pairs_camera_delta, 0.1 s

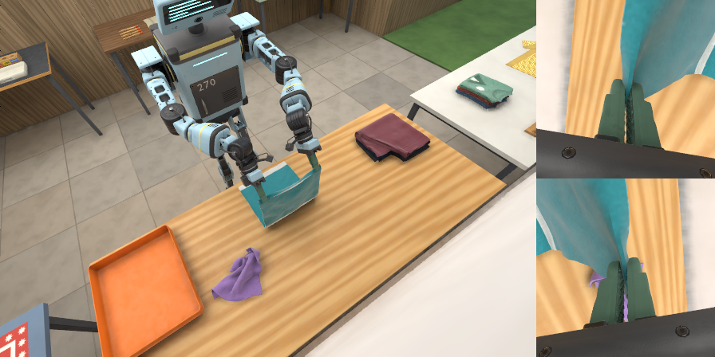R -17 75 934, 39 87 30, 35 16 -92, 6. L 194 -44 992, 40 87 30, -35 -16 92, 4. Base. Camera 1874, -8 -56 -82

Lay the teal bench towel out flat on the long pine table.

R: position x=+9 y=+16 z=+4 rotation rx=-0.2 ry=+0.1 rz=+0.0 grip=+1 | L: position x=+8 y=+18 z=+5 rotation rx=+0.0 ry=+0.0 rz=-0.1 grip=-4
